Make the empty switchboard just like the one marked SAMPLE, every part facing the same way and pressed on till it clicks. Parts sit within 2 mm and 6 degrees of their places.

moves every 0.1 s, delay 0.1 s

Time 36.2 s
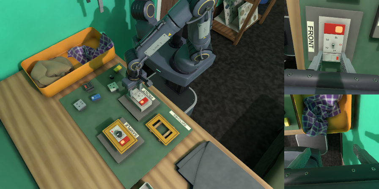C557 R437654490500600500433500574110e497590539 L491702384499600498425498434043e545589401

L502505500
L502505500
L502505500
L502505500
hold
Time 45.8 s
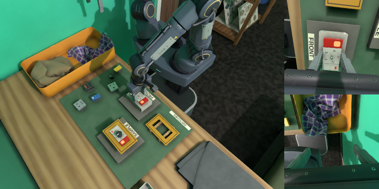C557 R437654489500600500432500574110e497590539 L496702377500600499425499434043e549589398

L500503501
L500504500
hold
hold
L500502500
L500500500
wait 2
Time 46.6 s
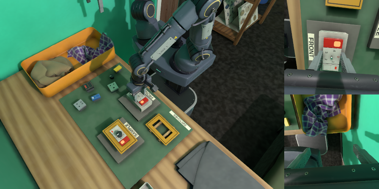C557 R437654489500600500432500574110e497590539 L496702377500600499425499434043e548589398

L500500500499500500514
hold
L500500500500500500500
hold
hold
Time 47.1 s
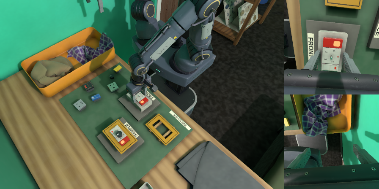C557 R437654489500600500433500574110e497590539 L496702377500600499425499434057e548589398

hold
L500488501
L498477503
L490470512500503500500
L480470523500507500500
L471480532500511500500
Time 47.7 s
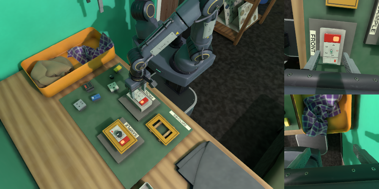C557 R437653489500600500432500574110e497590539 L493693381500600499423499436057e552587402

L466492538500514500500
L463498540500517500500
L463499541501519500500
L463500541501520500500
L464502540501520500500
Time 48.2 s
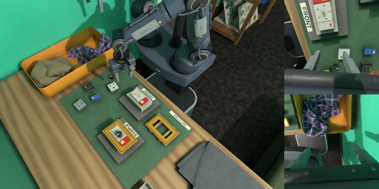C557 R437654489500600500432500574110e497590539 L473689401500600499408500461057e538589407

L465509537500519500500
L470517531500516500500
L480526523501513501500
L490531513501509501500
L497526505500505501500
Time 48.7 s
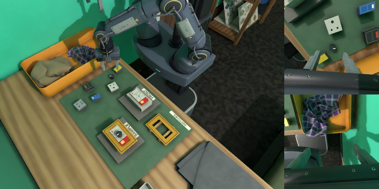C557 R436654490500600500432500574110e497590539 L458698418500600500400500491057e522597412

L500519501
L501509500
hold
hold
L503505499500500500480
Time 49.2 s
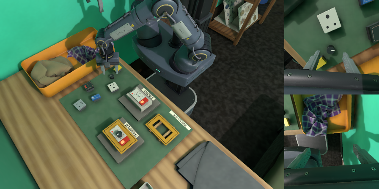C557 R437654490500600500432500574110e497590539 L457705419500600500400500494057e519599412

L504512499
L504515499
L503515500
L502512500
L502509500
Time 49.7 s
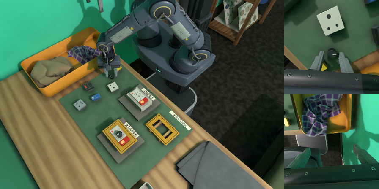C557 R436654489500600500433500574110e497590539 L458712418500600500400500494037e516601412

hold
hold
L501499500
hold
L501500500501500500462
hold
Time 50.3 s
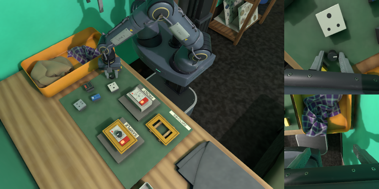C557 R436654490500600500432500574110e497590539 L458714418500600500400500494037e515602412

L501499500
hold
hold
hold
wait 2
L502489500e506496497
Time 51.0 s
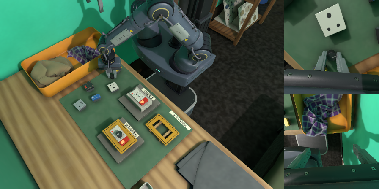C557 R436654490500600500432500574110e497590539 L458714418500600500400500494024e515602411

L503476500500499500500e513491497
L502465500500498500500e518486499
L503458500500497500500e520485501
L510457493500494500500e526483498
L518460483500492500500
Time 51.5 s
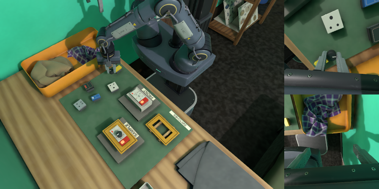C557 R436654490500600500432500574110e497590539 L459698418500600500401500490024e526595411

L527473471500490500500
L532487464500489500500
L535495461500488499500
L536499461500488499500
L535500463499488500500
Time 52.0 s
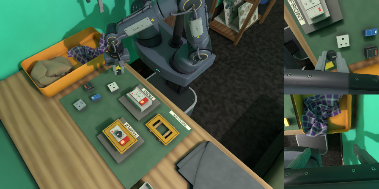C557 R437654489500600500432500574110e497590539 L474688401500600501405500470024e543588404

L534499463499489500500
L533499464500490500500
L532501463500490500500
L526505471500493500500
L520510481500495499500
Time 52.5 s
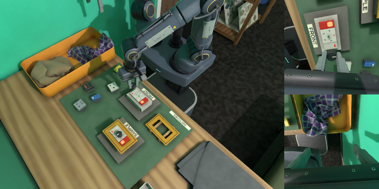C557 R437654489500600500432500574110e497590539 L492689381499600500412500452024e555587400

L512513490
L505514497
L501509500
hold
hold
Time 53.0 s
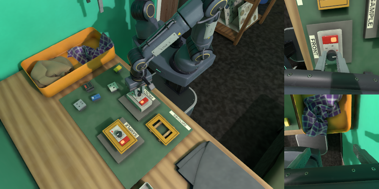C557 R437654489500600500432500574110e497590539 L496695377500600500414501449024e553588398

hold
hold
L502501500500499501500
L503504500
L503505500500499500500
L502505501
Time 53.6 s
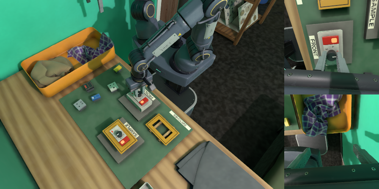C557 R437654489500600500432500574110e497590539 L496696377500600500414500448024e553588398

L501505501
L501504500
hold
hold
hold
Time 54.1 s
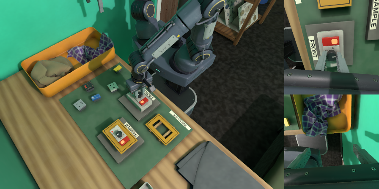C557 R437654489500600500432500574110e497590539 L496698377500600500415500448024e552588398

L502501501
L502503501
L502503500
L502503500
L503504500
L503505500
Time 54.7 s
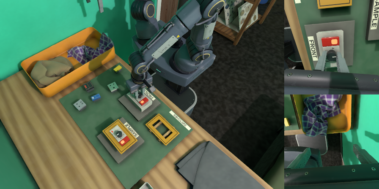C557 R437654489500600500432500574110e497590539 L496699377500600500414500448024e552588398

hold
hold
L502504500
L502502500
hold
hold
L501500500500500500500
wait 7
L501499500500500500515
L501499500500500500514
hold
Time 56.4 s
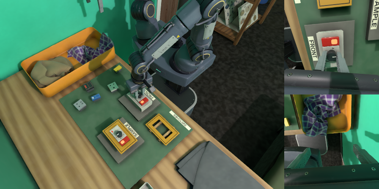C557 R437654489500600500432500574110e497590539 L496699377500600501414500448024e552588398

hold
hold
hold
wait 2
L503492498500500500540
L506484494500500500540
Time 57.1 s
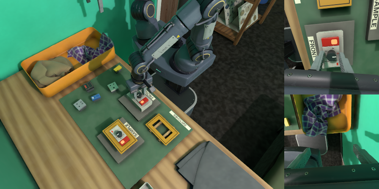C557 R437654489500600500432500574110e497590539 L496698377500600501414500448038e553588398

L513480484499499500540
L520480473500498500540
L527488464500496500540
L531496458500494500540
L532499456500494500500
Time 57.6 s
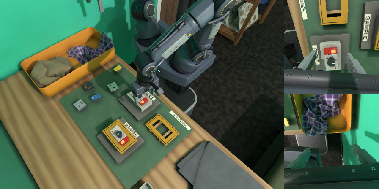C557 R437654489500600500432500574110e497590539 L506690364500600500417500445091e562587396

L532500457500494500500
L531506458500494500500
L528513462499494500500
L519521474499495499500
L511527487500496500500
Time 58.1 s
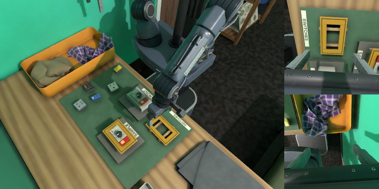C557 R437653489500600500432500574110e497590539 L522694342500600500423500436110e562590390

L504524496500498500500
L501517500
L500508501
hold
hold
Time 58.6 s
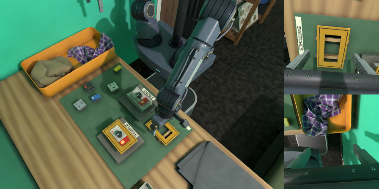C557 R437654489500600500432500574110e497590539 L523704340500600501425500434110e558592386

hold
hold
L500499501
hold
L500499501
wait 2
L502506500
L503513499
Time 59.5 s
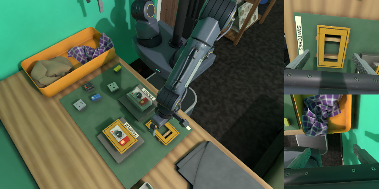C557 R437653489500600500432500574110e497590539 L523704340500600500425500434110e558593386

L503517499
L501516500500501500500
L501513501
L502510501
hold
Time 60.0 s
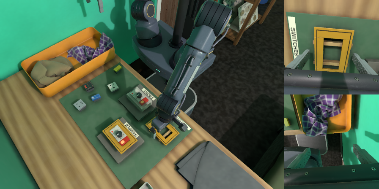C557 R437654489500600500432500574110e497590539 L524712340500600501425501434110e554596382

L501501500
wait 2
L500499501500500500460
L501499501500500500460
L501499501499500500460
hold
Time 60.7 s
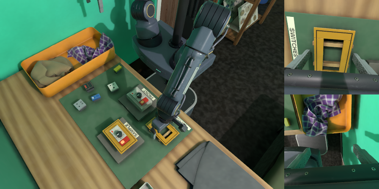C557 R437654489500600500432500574110e497590539 L524713340500600500425500434101e554596382

L500499500500500500460
L501500500500500500460
L501500501500500501490
L501500501500500500490
L501500501500500500490
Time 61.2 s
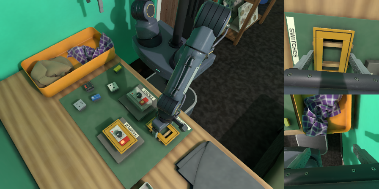C557 R437654489500600500432500574110e497590539 L524713339500600500425500434089e554596382

hold
hold
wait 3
L501488501
L501475502
L500462501
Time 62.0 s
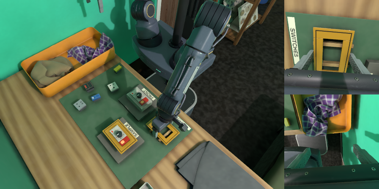C557 R437654489500600500432500574110e497590539 L524709340500600500425500434089e557593385

L497454502
L491453511
L485457523
L478475534
L471490541
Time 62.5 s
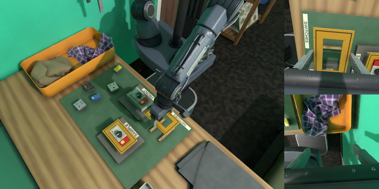C557 R437653489500600500432500574110e497590539 L519687346500600499425499434089e566587395

L470499545
L470500547
L470502545
L471507541
L479519529
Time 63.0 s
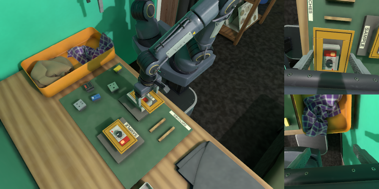C557 R437654489500600500432500574110e497590539 L502687370500600499425500434089e560586400

L487529517
L494527507
L499519502
L501509500
hold
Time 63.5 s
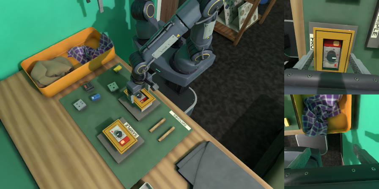C557 R437654489500600500432500574110e497590539 L497699377500600500425500434089e550588399

hold
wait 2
L500500501
L499501502
L499501502
L500501502
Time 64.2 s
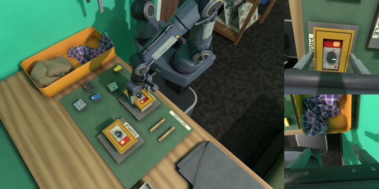C557 R437654489500600500432500574110e497590539 L496700377500600500425500434089e550588399

L501502501
L501502501
L500501500
hold
hold
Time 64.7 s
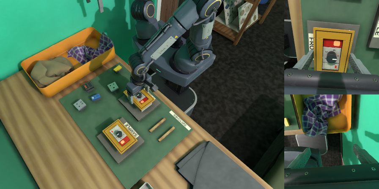C557 R437654489500600500432500574110e497590539 L496701377500600499425500434089e549589399

hold
L501501501
L501502501
hold
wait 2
L501502501
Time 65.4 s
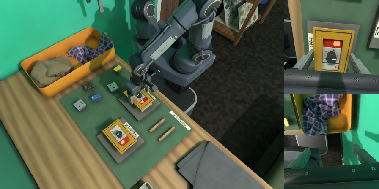C557 R437654489500600500432500574110e497590539 L496701377500600499425500434089e549589399

L502502500
L501502501
L501502501501501501500
L501503501
hold
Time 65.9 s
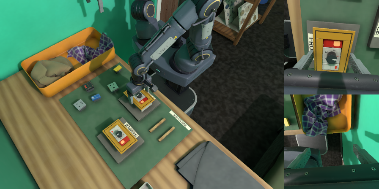C557 R437654489500600500432500574110e497590539 L496702377500600500424500435089e548589398

hold
L500503500
L501503500500501500500
L501503500
L501504500
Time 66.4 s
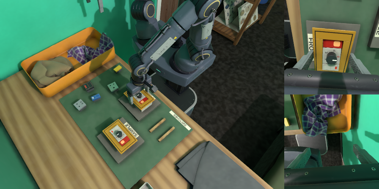C557 R437654489500600500432500574110e497590539 L496702377500600500424500435089e548589398

L501505500501500500500
L501506500
L501506501
L501506501501500501500
hold
hold
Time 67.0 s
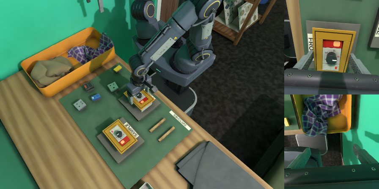C557 R437654490500600500432500574110e497590539 L496702377499600501424500435089e548589398

L500500500
hold
hold
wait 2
L501499500
L501499499
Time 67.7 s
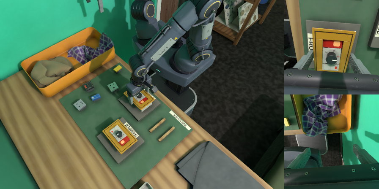C557 R437653489500600500432500574110e497590539 L496702377500600501424500435089e548589398

L501499499500499500500
L501499498
hold
L501500499
hold
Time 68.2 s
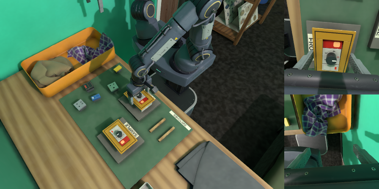C557 R437653489500600500432500574110e497590539 L496702377500600501424501435089e548589397

hold
L501500500501500502500
L501501500502500503500
L501502500503500503500
L501502501504500503500
L501502501504500503500
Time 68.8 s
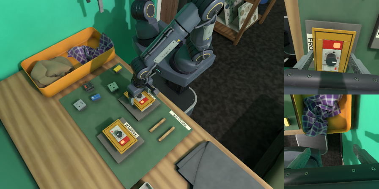C557 R437654489500600500432500574110e497590539 L496703377495600506424500435089e550589395

L501502501503500503500
hold
hold
L501500500500500500500
hold
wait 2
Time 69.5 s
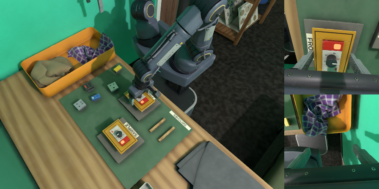C557 R437654489500600500432500574110e497590539 L496704377492599509424500434089e551590394

hold
L501500500500500500517
hold
L501501500
hold
L501500501
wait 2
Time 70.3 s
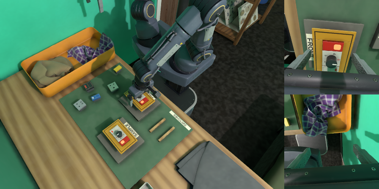C557 R437654489500600500432500574110e497590539 L496704377492599509424500434106e551590394

hold
L500488500
L500474499
L502458500498500499500
L504449501497500497500
L506445502495500496500
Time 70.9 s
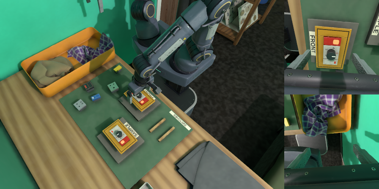C557 R437654489500600500432500574110e497590539 L497691377493600507424499435106e560586399

L507451502495500495500
L506460502496500496500
L505471502497500497500
L503485501
L501495501
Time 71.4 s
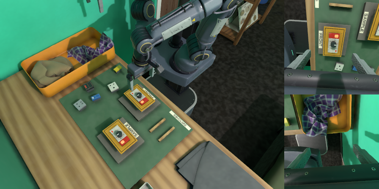C557 R437654489500600500432500574110e497590539 L499670378499600499424499435106e569585403

hold
hold
hold
L501500500
hold
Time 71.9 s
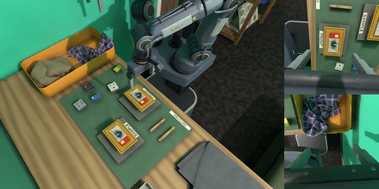C557 R437654489500600500432500574110e497590539 L499670378500600500424500435106e569585403

L501500500
L501500500
hold
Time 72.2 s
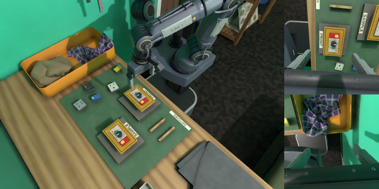C557 R437654489500600500432500574110e497590539 L499670378500600500424500435106e569585403

L501500500
done
